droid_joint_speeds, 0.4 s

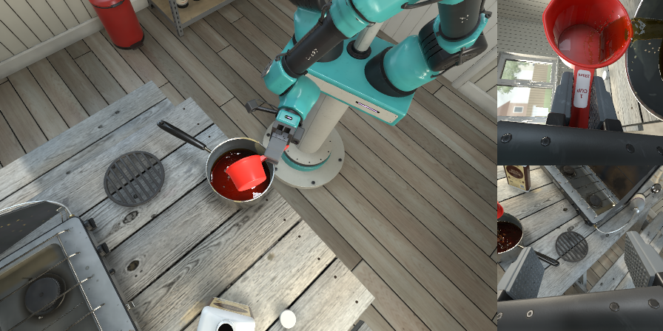R joints 17 -4 108 50 28 69, 518 -422 467, 86 28 -42, 47 -76 45, 94. L joints -41 54 117 50 -81 64, 570 -60 197, 99 11 -11, -10 -2 -99, 19. Camera 819 -7 755, -33 -15 -93, -50 86 4

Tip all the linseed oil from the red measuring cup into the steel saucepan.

[0.00, 0.00, 0.00, 0.00, 0.00, 0.00, 0.00, -0.03, 0.13, 0.01, -0.12, -0.36, -0.24, 1.00]
